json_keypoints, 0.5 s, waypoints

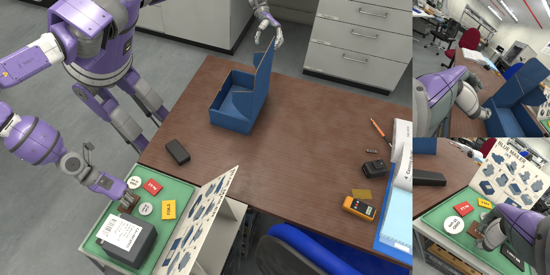R 260 -445 774, 0 6 -100, 100 9 0, 22, tips 15 29 124, 21 65 125, 4 68 127, -13 66 122. L 461 324 892, 3 -91 -42, -100 -4 1, 52, tips 15 -14 124, 21 -81 126, 4 -80 125, -12 -81 122. Base. Camera 768 -764 1771, -29 52 -80, 90 44 -4
{"right": {"points": [260.4, -452.4, 894.0, 239.0, -447.4, 774.1, 281.2, -443.4, 774.2], "thumb": [15.1, 28.9, 124.5], "index": [20.7, 65.1, 125.1], "middle": [4.5, 67.5, 126.6], "ring": [-12.6, 65.6, 121.6]}, "left": {"points": [456.6, 432.8, 941.9, 424.6, 322.3, 892.3, 496.4, 325.2, 891.8], "thumb": [15.1, -13.5, 124.2], "index": [20.6, -80.7, 125.6], "middle": [3.6, -80.0, 124.7], "ring": [-12.0, -80.7, 121.7]}, "base": [0.0, 0.0, 0.000]}

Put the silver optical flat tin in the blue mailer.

{"right": {"points": [265.3, -452.0, 898.2, 240.8, -447.0, 778.4, 288.6, -442.6, 778.5], "thumb": [15.1, 22.9, 124.5], "index": [20.7, 70.6, 125.1], "middle": [4.3, 70.4, 124.9], "ring": [-12.6, 71.1, 121.6]}, "left": {"points": [456.6, 432.8, 941.9, 424.7, 322.2, 892.3, 496.4, 325.1, 891.8], "thumb": [15.3, -14.0, 124.2], "middle": [3.7, -80.4, 124.6], "ring": [-12.0, -80.9, 121.7]}, "base": [0.1, 0.2, 0.000]}
